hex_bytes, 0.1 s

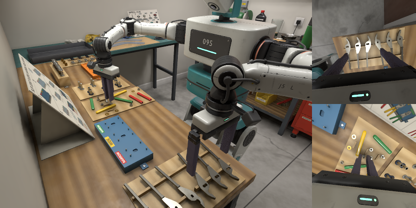R -229 473 825, -1 100 0, -82 0 57, 18. L 152 414 378, 1 100 0, -82 1 -58, 128. Base. Camera 521, 0 53 85, 100 -1 0

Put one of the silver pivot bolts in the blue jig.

7FD7FA850800800800DB4800800800800800800000800800800
